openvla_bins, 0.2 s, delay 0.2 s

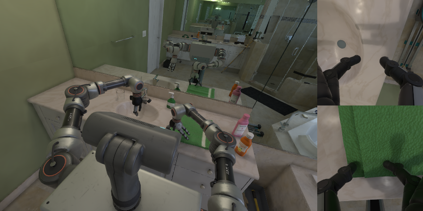R 118 207 1062, -2 74 67, 94 25 -24, 48, tips 0 -34 145, 23 102 129, 0 32 147, -23 103 129. L -149 45 1039, -4 77 64, -26 61 -75, 34, tips 0 27 145, 23 -101 131, 0 -25 146, -23 -103 129. Base. Camera 795, 7 -82 -57

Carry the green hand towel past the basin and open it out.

128 131 130 128 128 128 96 128 128 128 128 128 128 128 128 128 128 128 128 128 128 128 128 128 128 70 128 128 128 128 128 128 128 128 128 128 128 128 128 128 128
